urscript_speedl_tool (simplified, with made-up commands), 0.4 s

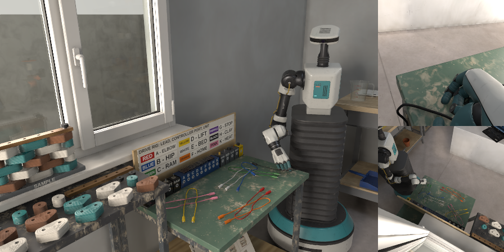R 527 781 1565, 39 92 -1, -1 0 -100, 11, tips 17 29 106, 17 66 108, 6 43 74, -10 40 66, -22 39 60. Base. Camera 783, -1 30 95, 100 4 0

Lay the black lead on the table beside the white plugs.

speedl(in_tool([-0.007, 0.000, 0.012, 0.00, 0.00, 0.00]), a=5)
rq_move(226)
set_thumb([0.000, 0.000, 0.000])
set_index([0.000, 0.000, 0.000])
set_middle([0.000, 0.000, 0.000])
set_ring([0.000, 0.000, 0.000])
set_little([0.000, 0.000, 0.000])
set_base([0.000, 0.000, 0.000])
